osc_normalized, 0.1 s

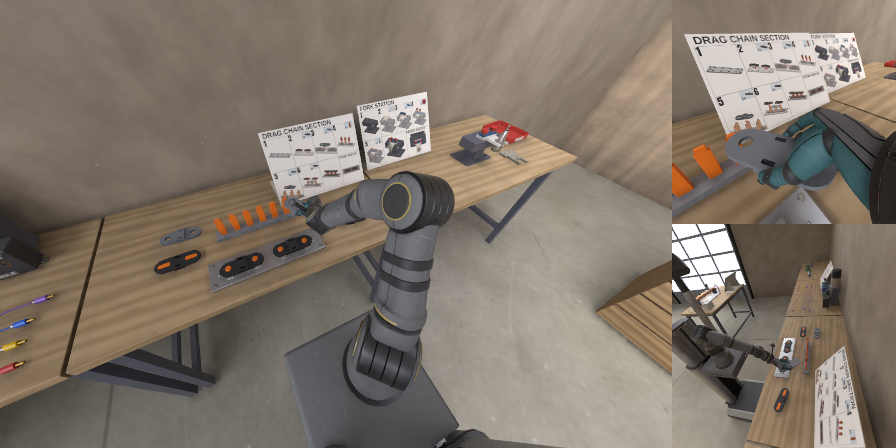R 582 -21 117, 61 42 -67, 57 -82 1, 35, tips 13 6 105, 13 69 105, 5 38 52. Base. Head -26 49. Camera 10 124 686, 60 -29 -75, -44 -90 0

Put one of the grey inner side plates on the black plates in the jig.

[-0.030, 0.075, -0.026, -0.003, -0.003, 0.117, 0.51, 0.000, 0.000, 0.000, 0.000, 0.000, 0.000, 0.000, 0.000, 0.000, 0.000, 0.000, 0.000, 0.000, 0.000]
